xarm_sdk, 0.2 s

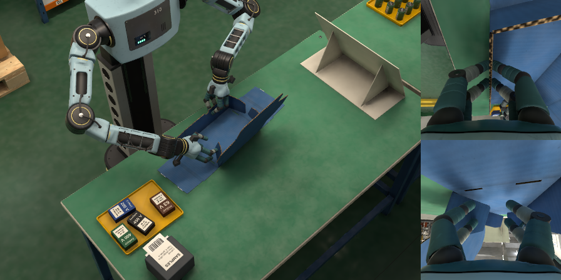R 480 -44 850, 9 76 -64, -99 12 0, 50, tips 19 -33 131, 19 33 131, -19 33 131, -19 -33 131. L 360 100 853, 13 -30 -94, 99 12 10, 0, tips 19 5 129, 19 -7 130, -19 -7 131, -19 5 131. Base. Camera 1423 -817 2500, -46 39 -80, 65 76 -1
right.set_servo_cartesian([480.4, -43.8, 849.5, 179.9, 50.0, -97.2])
right.set_gripper_position(378)
right.move_thumb(18.5, -33.2, 131.1)
right.move_index(18.6, 32.7, 131.0)
right.move_middle(-18.6, 33.2, 131.1)
right.move_ring(-18.6, -32.5, 130.7)
left.set_servo_cartesian([359.7, 100.1, 853.0, 173.8, 18.3, 95.0])
left.set_gripper_position(0)
left.move_thumb(18.7, 5.2, 129.5)
left.move_index(18.6, -7.2, 130.3)
left.move_middle(-18.6, -7.1, 130.5)
left.move_ring(-18.6, 5.0, 130.8)
base.move(0.0, 0.0, 0.0)

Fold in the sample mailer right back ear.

right.set_servo_cartesian([480.8, -43.7, 849.1, 179.8, 50.0, -97.2])
right.set_gripper_position(380)
right.move_thumb(18.5, -32.6, 131.2)
right.move_index(18.6, 32.9, 131.0)
right.move_middle(-18.6, 32.6, 131.6)
right.move_ring(-18.6, -34.5, 130.7)
left.set_servo_cartesian([359.7, 100.0, 850.5, 173.8, 18.1, 95.0])
left.move_thumb(18.7, -13.9, 118.4)
left.move_index(18.6, 28.2, 103.7)
left.move_middle(-18.6, 28.6, 103.0)
left.move_ring(-18.6, -31.9, 99.9)
base.move(0.0, 0.1, 0.0)
